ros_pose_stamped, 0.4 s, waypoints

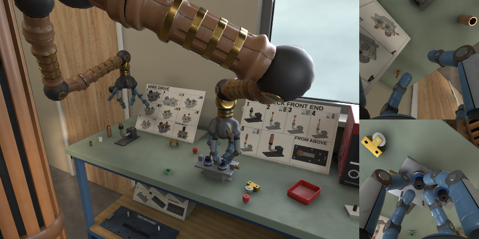R 577 -206 109, 0 0 -100, -15 99 0, 29, tips 0 -24 179, 25 0 179, 0 24 179, -25 0 179. L 538 547 165, 0 0 -100, -90 -44 0, 51, tips 0 35 179, 145 0 158, 0 -35 179, -145 0 158. Base. Camera -91 -793 606, 57 74 -35, 79 -61 -1
right_pose: {position: {x: 0.5775, y: -0.2056, z: 0.1088}, orientation: {x: 0.073, y: -0.997, z: 0.002, w: 0.001}}
right_gripper: {position: 0.0291}
right_thumb: {thumb_x: 0.0000, thumb_y: -0.0242, thumb_z: 0.1788}
right_index: {index_x: 0.0246, index_y: 0.0001, index_z: 0.1790}
right_middle: {middle_x: 0.0002, middle_y: 0.0245, middle_z: 0.1791}
right_ring: {ring_x: -0.0248, ring_y: 0.0002, ring_z: 0.1791}
left_pose: {position: {x: 0.5384, y: 0.5472, z: 0.1653}, orientation: {x: 0.848, y: -0.531, z: 0.001, w: 0.000}}
left_gripper: {position: 0.0505}
left_thumb: {thumb_x: 0.0000, thumb_y: 0.0351, thumb_z: 0.1788}
left_index: {index_x: 0.1454, index_y: 0.0000, index_z: 0.1582}
left_middle: {middle_x: -0.0003, middle_y: -0.0350, middle_z: 0.1791}
left_ring: {ring_x: -0.1451, ring_y: 0.0000, ring_z: 0.1585}
base: {forward: 0.0000, left: 0.0000, turn_left: 0.000}

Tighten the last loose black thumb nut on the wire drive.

right_pose: {position: {x: 0.5777, y: -0.2053, z: 0.1098}, orientation: {x: 0.464, y: -0.886, z: 0.000, w: 0.002}}
right_gripper: {position: 0.0296}
right_thumb: {thumb_x: 0.0000, thumb_y: -0.0237, thumb_z: 0.1790}
right_index: {index_x: 0.0248, index_y: 0.0003, index_z: 0.1788}
right_middle: {middle_x: 0.0002, middle_y: 0.0247, middle_z: 0.1790}
right_ring: {ring_x: -0.0247, ring_y: 0.0002, ring_z: 0.1791}
left_pose: {position: {x: 0.5385, y: 0.5472, z: 0.1657}, orientation: {x: 0.848, y: -0.531, z: 0.001, w: 0.001}}
left_gripper: {position: 0.0507}
left_index: {index_x: 0.1464, index_y: 0.0000, index_z: 0.1579}
left_middle: {middle_x: 0.0000, middle_y: -0.0353, middle_z: 0.1789}
left_ring: {ring_x: -0.1460, ring_y: 0.0000, ring_z: 0.1580}
base: {forward: 0.0001, left: -0.0001, turn_left: 0.000}
